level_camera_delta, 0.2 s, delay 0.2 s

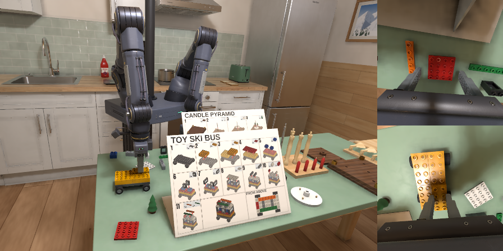R -160 466 770, 0 100 0, -27 0 96, 25. L 40 500 1054, 0 100 0, -92 0 -40, 81. Base. Camera 1298, 2 34 94, 100 -6 0

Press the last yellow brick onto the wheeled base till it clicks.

R500505498500501500475 L500500500 B500500500
